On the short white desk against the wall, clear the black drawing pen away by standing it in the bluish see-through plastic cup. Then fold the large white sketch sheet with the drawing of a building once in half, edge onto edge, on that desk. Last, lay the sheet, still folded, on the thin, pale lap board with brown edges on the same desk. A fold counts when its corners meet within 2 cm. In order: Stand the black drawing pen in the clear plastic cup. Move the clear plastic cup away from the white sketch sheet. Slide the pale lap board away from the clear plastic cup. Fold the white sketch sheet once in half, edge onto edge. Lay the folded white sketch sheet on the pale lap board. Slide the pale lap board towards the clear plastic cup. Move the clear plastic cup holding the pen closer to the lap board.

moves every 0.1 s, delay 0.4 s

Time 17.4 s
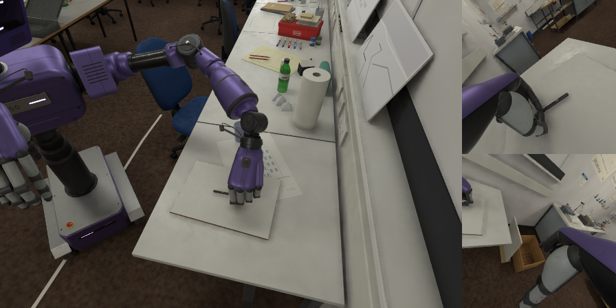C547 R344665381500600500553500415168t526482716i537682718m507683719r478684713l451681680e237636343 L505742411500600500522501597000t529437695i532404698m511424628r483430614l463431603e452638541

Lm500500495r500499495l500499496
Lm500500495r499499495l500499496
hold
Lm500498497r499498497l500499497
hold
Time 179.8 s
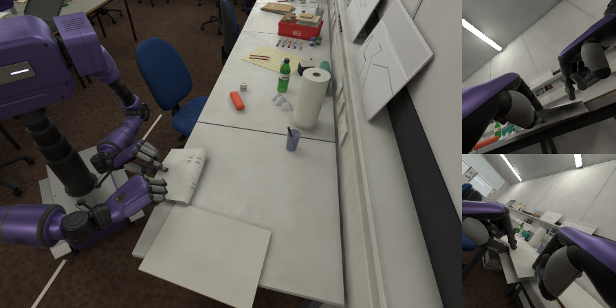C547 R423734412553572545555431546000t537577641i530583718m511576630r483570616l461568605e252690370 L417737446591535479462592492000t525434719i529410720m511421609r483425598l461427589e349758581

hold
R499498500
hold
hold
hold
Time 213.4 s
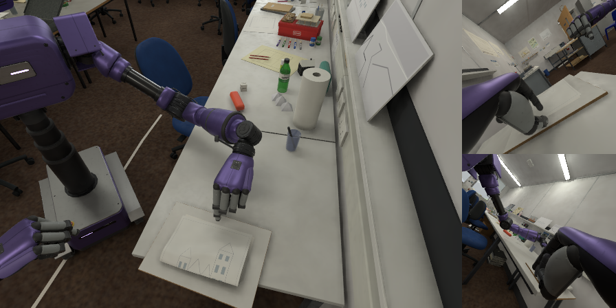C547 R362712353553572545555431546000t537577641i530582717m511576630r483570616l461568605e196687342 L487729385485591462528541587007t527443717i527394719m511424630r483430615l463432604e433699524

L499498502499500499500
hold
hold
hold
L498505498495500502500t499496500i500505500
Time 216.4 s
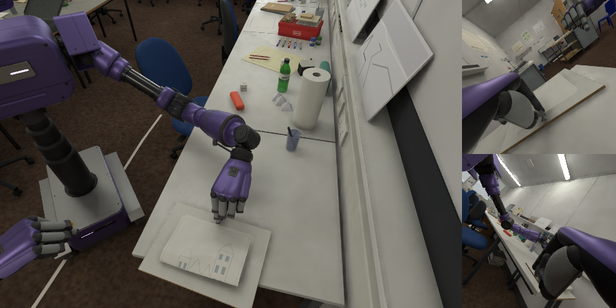C547 R362711353553572545555431546000t537577641i530582717m511576630r483570616l461568605e196687342 L486735382487592464531538587000t526428717i529408720m512424612r483428600l462428591e431702522

L509502531t502485495
L508503531
L508505531
L509506531
L508508531502500501500
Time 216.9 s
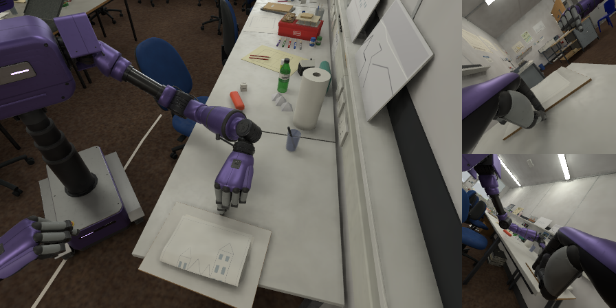C547 R362712353553572545555431546000t537577641i530582717m511576630r483570616l461568605e196687342 L490737395488592463530539587000t526427717i529408720m511421610r483425598l461427589e431705533

L509508532
L508508532
L509508533
L509508533
L508509532502501500500
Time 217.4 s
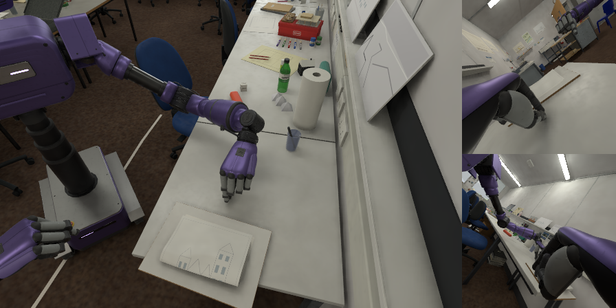C547 R362711353553572545555431546000t537577641i530582717m511576630r483570616l461568605e196687342 L495737412489592462530539587000t526426717i529407720m511421610r483425598l461427589e432706546

L508509532
L508509532
L509508532
L507509529
L505509524
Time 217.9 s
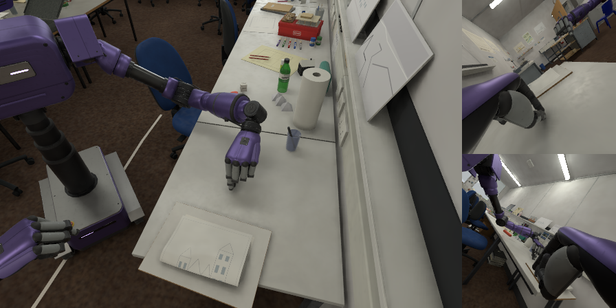C547 R361711353553572545555431546000t537577641i530582717m511576630r483570616l461568605e196687342 L500738428489592462530540587000t526425716i528406720m511421610r483425598l461427589e432706557

L503509515
hold
hold
L499508502503500500500
hold
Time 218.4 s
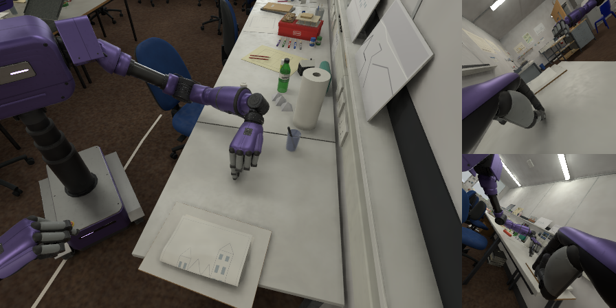C547 R361711353553572545555431546000t537577641i530582717m511576630r483570616l461568605e196687342 L504738441489592462530540587000t526425716i528406720m511421610r483425598l461427589e432705564

hold
L499494502t502489496i503519493r499499500
L498488500t501505500i501503498m500501503r499501503l501501503
L495481490503500499500t500528502i498471501m500501508r500503511l501502506
L491477478506500498500t501547502i497450501m500505514r500503509l502506510
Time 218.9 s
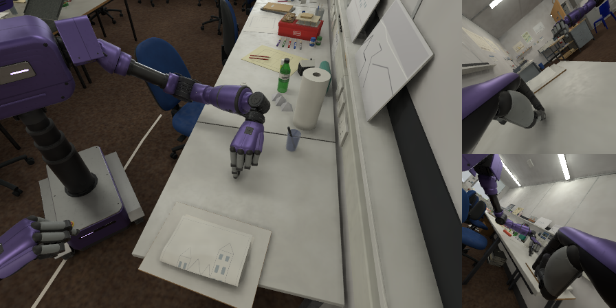C547 R361711353553572545555431546000t537577641i530582717m511576630r483570616l461568605e196687342 L504738442488592464530538588000t526425716i528406720m511421610r483425598l461427589e433704563

L488482462511500496500i498460501m499502514r500502512l501503510
L484491451513500495500t500528499i500477498m499500509r500501509l501501507
L482496445513500494500t499512499m500498506r500500504l501500503
L483495446512500493500t500505499i500495499r500500502l501500502
L484493446512500492500
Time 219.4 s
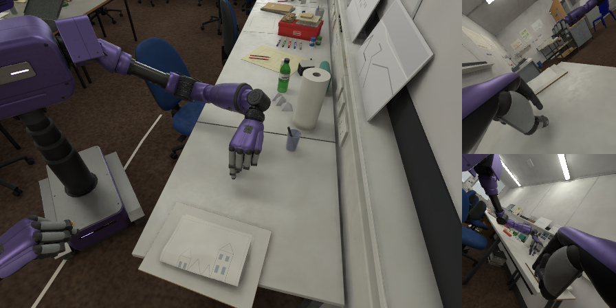C547 R362711353553572545555431546000t537577641i530582717m511576630r483570616l461568605e196687342 L502730436489595471530531590042t527464719i526368721m512425622r483429608l462432598e437698556

L484494447511499492500
L486499453509499493500
L488505464507500494500
L493511480503500495500
L496514493
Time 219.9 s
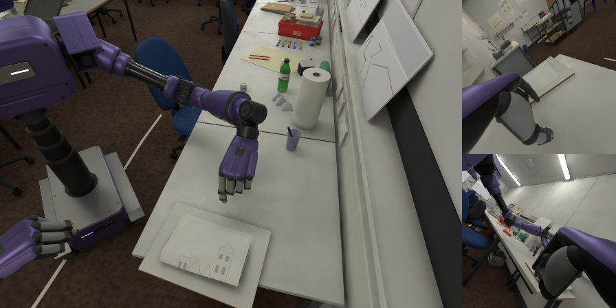C547 R362711353553572545555431546000t537577641i530582717m511576630r483570616l461568605e196687342 L495729409496600499533502594066t527481718i527355719m511423630r483429616l463432604e440686524

L499515502
L499513504
L499510504
hold
L500509502
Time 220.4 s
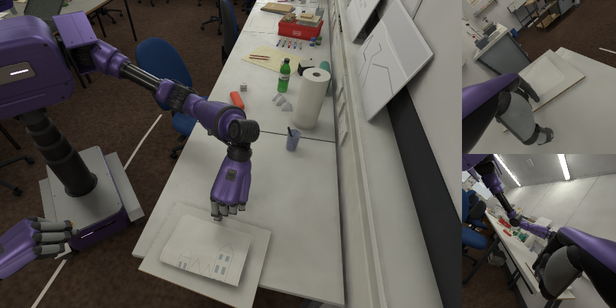C547 R362711353553572545555431546000t537577641i530582717m511576630r483570616l461568605e196687342 L491734396502599511533488594066t527481718i527355719m511423630r483429616l463432604e437684513

hold
hold
Li499497501
L500509503
hold
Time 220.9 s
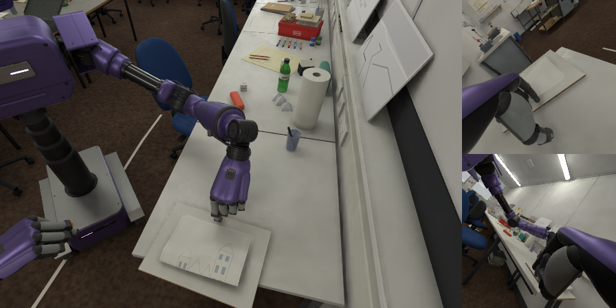C547 R361711353553572545555431546000t537577641i530582717m511576630r483570616l461568605e196687342 L491735396502600507533493594065t527481718i527357719m511423630r483429616l463432604e437686515

L500510502i499496500
L500511502
hold
hold
Li499495500
